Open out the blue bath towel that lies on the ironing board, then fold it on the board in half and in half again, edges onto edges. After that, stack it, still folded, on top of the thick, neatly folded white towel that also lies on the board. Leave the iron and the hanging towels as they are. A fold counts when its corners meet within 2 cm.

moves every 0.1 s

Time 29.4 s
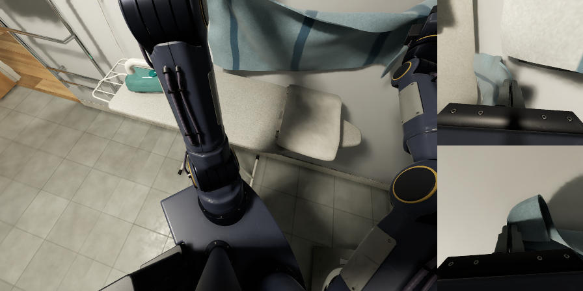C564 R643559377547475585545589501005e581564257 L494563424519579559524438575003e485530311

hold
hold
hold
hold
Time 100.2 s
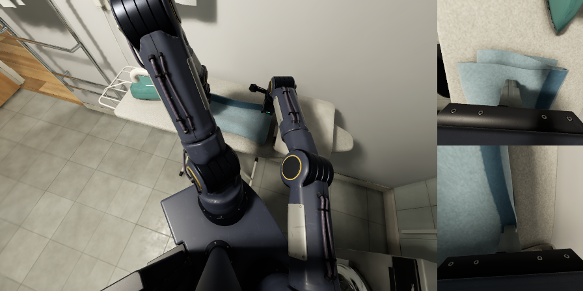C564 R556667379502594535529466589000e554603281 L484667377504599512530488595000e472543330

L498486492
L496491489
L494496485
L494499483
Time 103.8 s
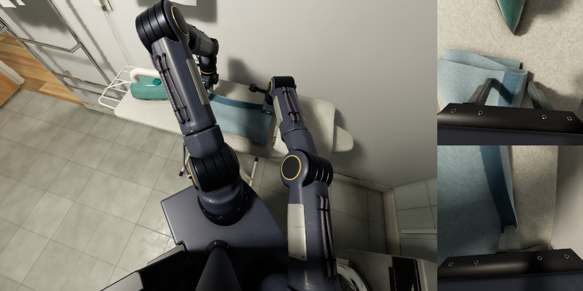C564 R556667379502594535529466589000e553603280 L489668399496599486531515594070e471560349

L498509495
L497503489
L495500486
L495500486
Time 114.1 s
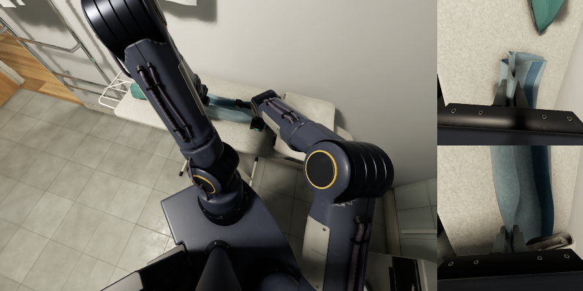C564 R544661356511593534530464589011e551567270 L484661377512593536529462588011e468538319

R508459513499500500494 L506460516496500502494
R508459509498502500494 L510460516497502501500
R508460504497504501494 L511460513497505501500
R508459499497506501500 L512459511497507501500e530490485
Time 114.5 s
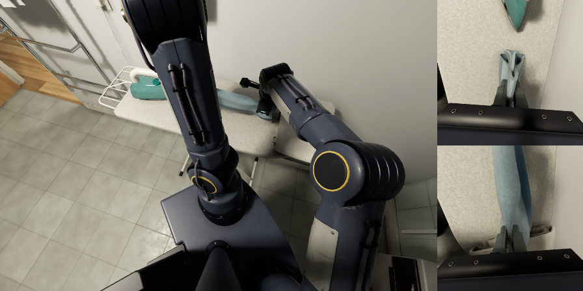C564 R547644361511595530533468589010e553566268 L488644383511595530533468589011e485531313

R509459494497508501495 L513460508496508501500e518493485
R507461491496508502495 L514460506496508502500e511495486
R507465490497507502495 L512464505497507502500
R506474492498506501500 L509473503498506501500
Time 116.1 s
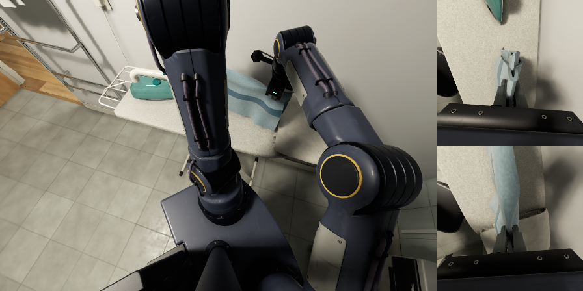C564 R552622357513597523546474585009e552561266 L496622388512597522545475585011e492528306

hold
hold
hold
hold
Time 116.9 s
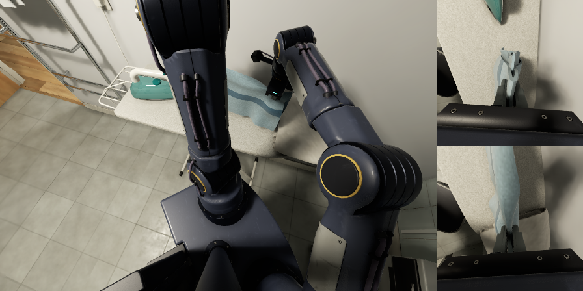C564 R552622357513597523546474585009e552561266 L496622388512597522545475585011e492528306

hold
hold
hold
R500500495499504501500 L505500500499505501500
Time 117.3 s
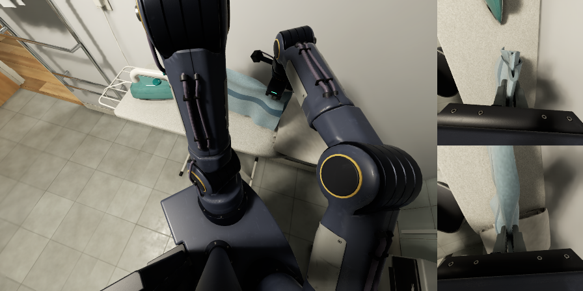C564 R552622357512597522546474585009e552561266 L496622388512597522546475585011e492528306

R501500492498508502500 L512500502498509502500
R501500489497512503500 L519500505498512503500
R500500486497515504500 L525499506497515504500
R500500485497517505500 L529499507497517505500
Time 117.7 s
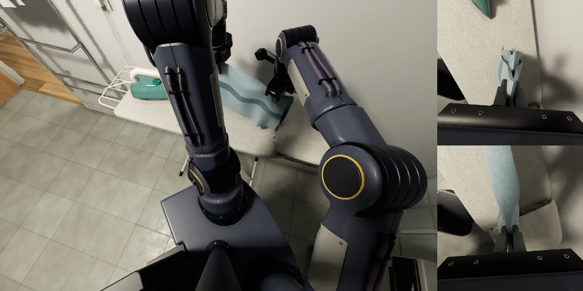C564 R552621353511598516562480576009e553560265 L505622391510598516562481576010e487530310

R501501485496517505500 L529499507497518504500
R501501485496517505500 L528499507496517504500
R501500486496516505500 L527499507496517504500
R500500486496516505500 L527499507497517504500
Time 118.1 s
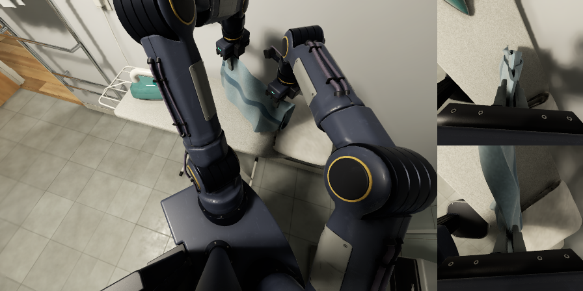C564 R553621347507599508580489560009e554559264 L517622394508599509580489559010e479536322

R501500485496517504500 L527499507497517504500e490522535
R500501485496517504500 L527499507497517504500
R500502486496517505500 L527500507497517505500
R499503487497516505500 L528501504497517505500
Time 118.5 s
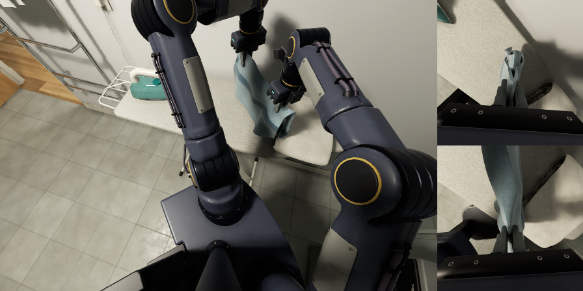C564 R553622342502600502592497539009e555558262 L529621398502600503593497538010e477545336

R499503488497516504500 L529502502497517504500
R498504489498517503500 L530503500498517502500
R498506491499518502500 L532505498499518501500
R499506492500518501500 L533507495500518500500
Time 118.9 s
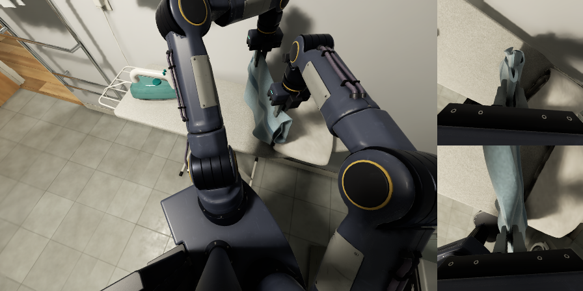C564 R552624338499600500598501518009e556556260 L541623398499600500599501517010e483552347

R498506492500518500500 L535508494501518500500e516516518
R497507493500517500500 L534508493501518500500
R498508494500517501500 L534508493500518500500
R499508494500518501500 L534508493500518500500
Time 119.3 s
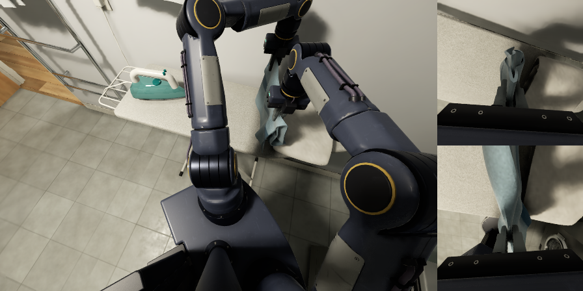C564 R552627336498600500599502489009e555553259 L558627396499600500599501488010e491559354

R501507493500518500500 L535508493500518500500
R505509492500515500500 L535509492500515501500
R511512490500512501500 L536511490500512501500
R523515488501507501500 L537513488501507500500e529517509
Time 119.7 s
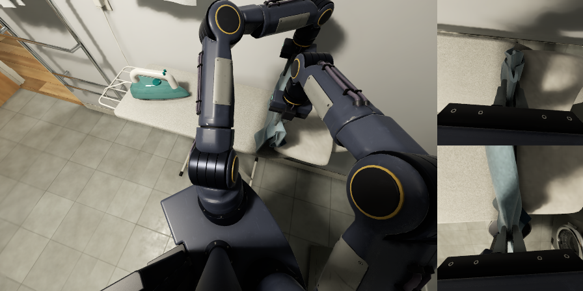C564 R555631333498600500595502470009e555552257 L573631393498600500595502469010e503565358

R533516486501503501500 L538514487501503500500
R537516486 L539515486501501501500
R539516486500501501500 L539516486
R539515486 L538515486
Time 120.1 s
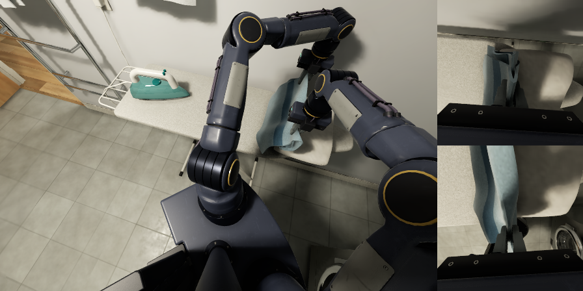C564 R569637328496600501595504469009e564551254 L588637388496600501595504468010e517572360

R538514486500500501500 L538514486500501500500
R539514485 L540514486
R539513486 L540513486501501500500
R536512487 L535512487e537519491
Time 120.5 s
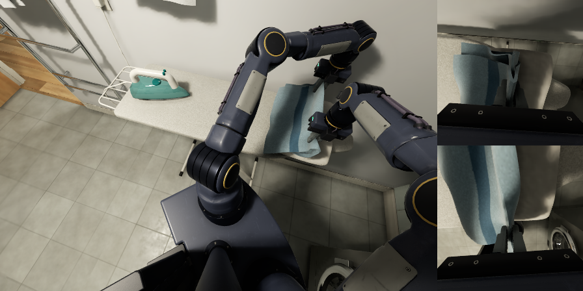C564 R587644322495600501595506469009e573553251 L607643382495600501595505468010e533579357

R532512488500501500500 L531510488501501500500e534520490
R526510490 L525509490e529515489
R518507492 L517506493e521509490
R510505494 L509503496e513506495
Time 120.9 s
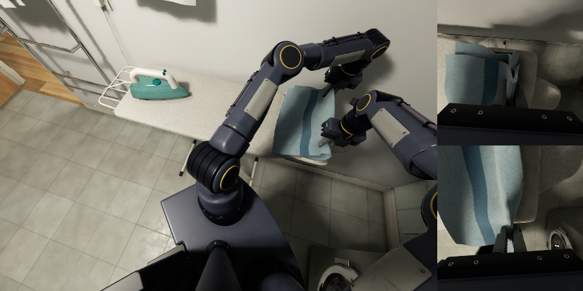C564 R596646319493600503595508469010e580555249 L616646379495600502594505468010e545585353

R505505496
R503504497
L500501499500500500500
hold
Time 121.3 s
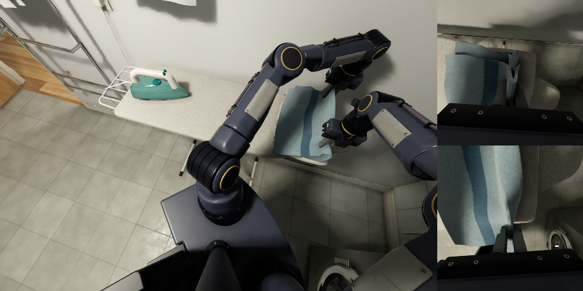C564 R597646319493600503595508469010e581555249 L617647379495600502595505468010e546586352

hold
hold
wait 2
R500500499500501500500
hold
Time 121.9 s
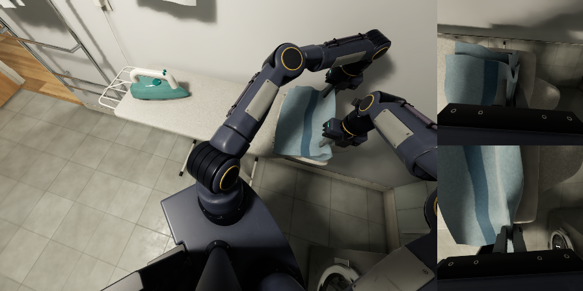C564 R597646319491600504594510469010e581555249 L617647379495600502595506468010e546586352

R501502498 L500500498
hold
hold
R500500499500501500500
hold
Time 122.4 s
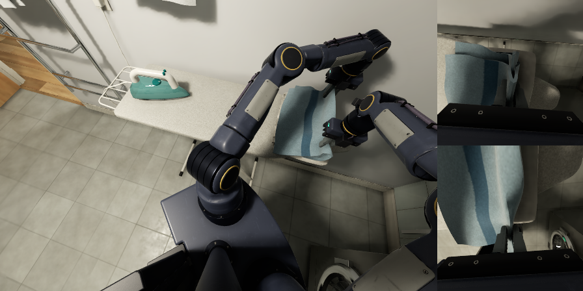C564 R597646319491600504594510468009e581555249 L617647379495600502595505468010e546586352

hold
R499502498
R500500499500501500500
R500500499
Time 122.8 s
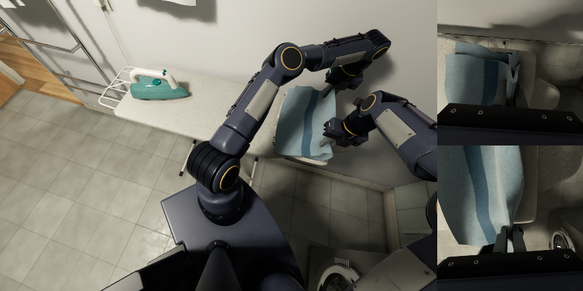C564 R597646320491599504594510468009e581555249 L617647379495600502595505468010e546586352

hold
hold
R499501498500499500540 L499500498500500500540
R499501498500499500540 L499500499500500500540
R500501498500500499540 L500500499500500500540
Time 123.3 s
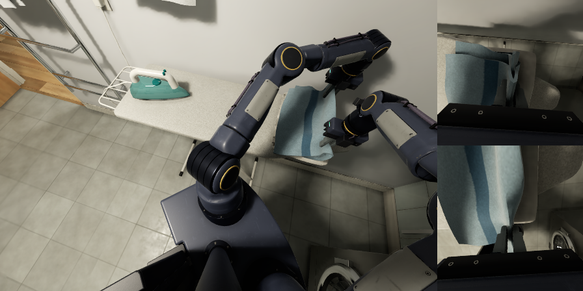C564 R597646319490599505594511469009e581555248 L617647379495600502595506468010e546586352

R500501498500501499540 L500501498500501500540
R500501498499500500540 L500501498500501500540
R499501499500500500540 L499500498500500500540
R499501499500500500533 L499500499500500500540
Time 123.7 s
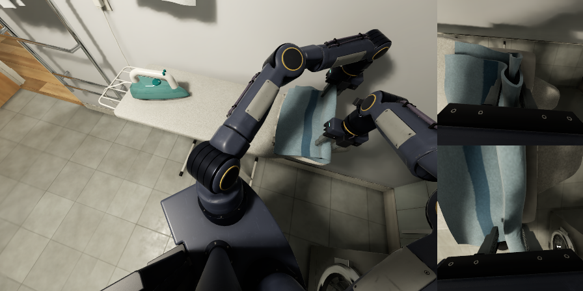C564 R597646319491599504594510468049e581555248 L617647378494600501595506468039e546586352

R499500499 L499500499500500499531
hold
hold
L499500498
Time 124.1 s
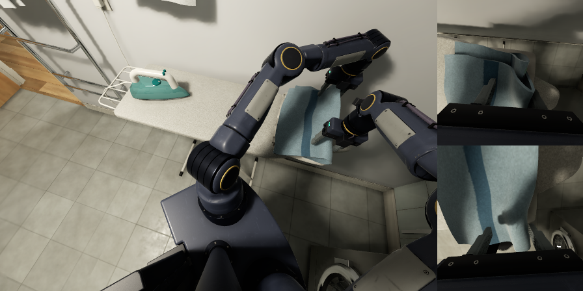C564 R597646319491599504594510468070e581555249 L617647379495600501595505468055e545586352

hold
hold
hold
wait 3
R503495496498499497500 L501493498
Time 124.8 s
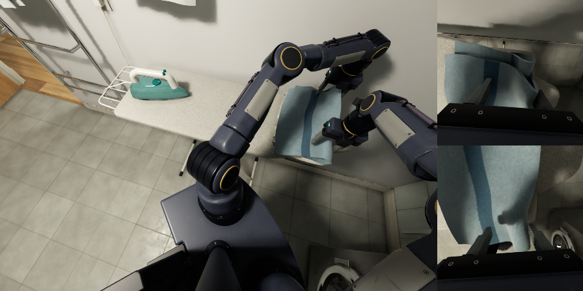C564 R597646319491600503594509468070e581555249 L617647378495600501595505468070e545586352

R506488494498499496500 L504483497
R505474495 L504471496
R502463496501500498500 L503463495501500500500
R493465500504500496500 L493464497504501497500
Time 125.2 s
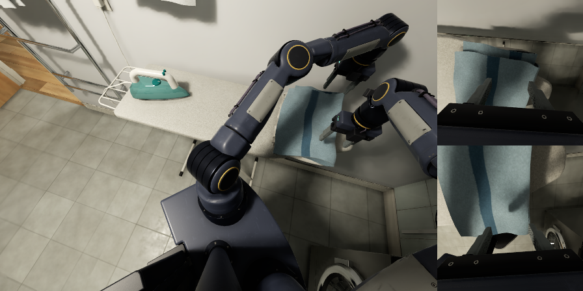C564 R599633318496600503595505469070e578551246 L619634377496600502595505468070e548582348

R484472504508501492500 L482470498507501493500
R477478507510501490500 L473476500508500491500e449467515
R474480508510500491500 L471479498508500491500e449471511
R478485507509500492500 L474484498507501492500e457476505
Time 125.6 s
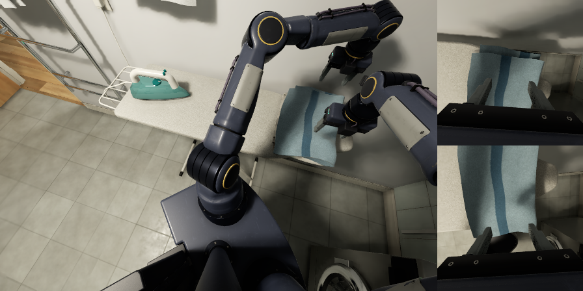C564 R590624322509598517595497469070e570542239 L608624378508599514594497467070e529568353

R483488505507501494500 L480488498505501494500e468481500
R489492502505501496500 L487493499503500497500
L495497499501500499500
R499501499
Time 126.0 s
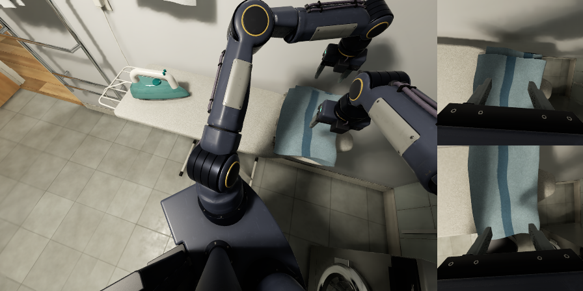C564 R586621323514596522594494467070e565538237 L604621378513598518594494467070e519562354

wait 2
R499500498
hold
R499500498 L499499498
hold
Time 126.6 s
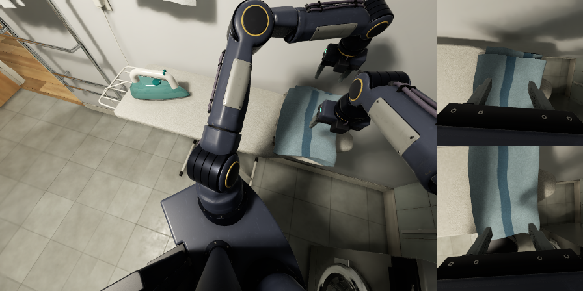C564 R586621323514596522594494467070e564538237 L604621378513598518594494467070e519562353

hold
L499500499
hold
R500502498500500500508 L500501498500500500524
R505507495499500502500 L506507496501500501500
R512514492498500505500 L513514493501501503500
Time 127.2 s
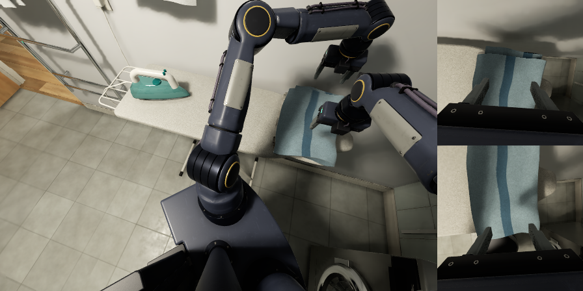C564 R588623322512597521594495467070e566539237 L605622377512598518594495466087e520563353

R521523489497501508500 L522522489502501505500
R527528486497501509500 L527528486503501507500
R529531484497501510500 L530530485503502507500
R527530485497501510500 L529529486503502507500
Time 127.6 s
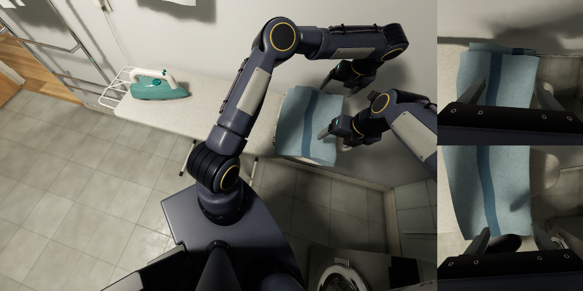C564 R599635316499599517594507466078e576544238 L617634372502598521593505464094e535570351

R523531486496501509500 L525531487502501506500
R519530488497501508500 L520530490502501505500e530526491
R511529492 L511528494
R504527496 L505526496
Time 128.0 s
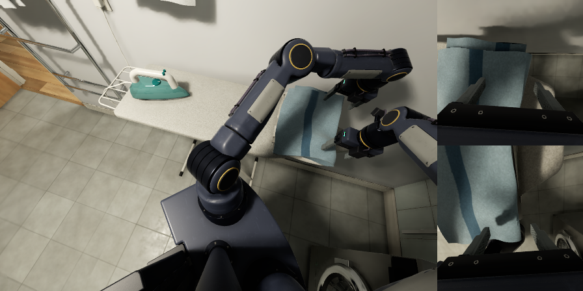C564 R605647313489599513592515464078e586552240 L624647369496597523592512463094e548580347

R500521499 L500520498
R499515499 L499515499
R500508499500500500500 L499508499
L499503498
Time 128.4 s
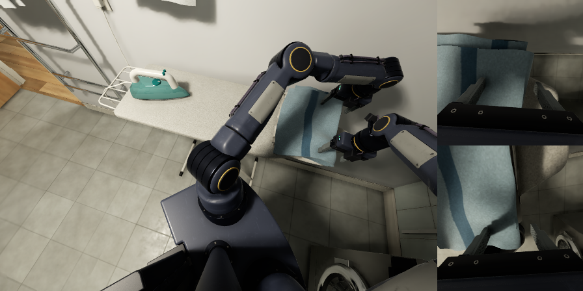C564 R606653313490599513592514464078e588554242 L624652369497597523592512463094e549583348

hold
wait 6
R499501499 L499501499
R499502499 L499502499
R499503499
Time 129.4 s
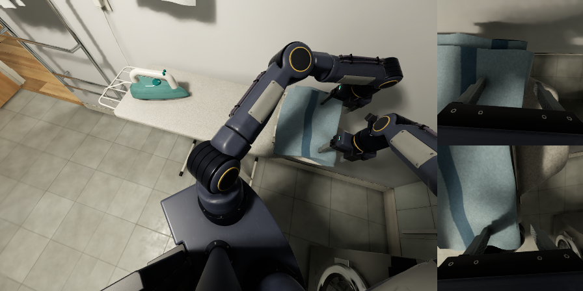C564 R606653313490599513592514464078e588554242 L624652369497597523592512463094e549583348

R500503499 L500502499
R500503499 L500502499
L499503498
R499502499
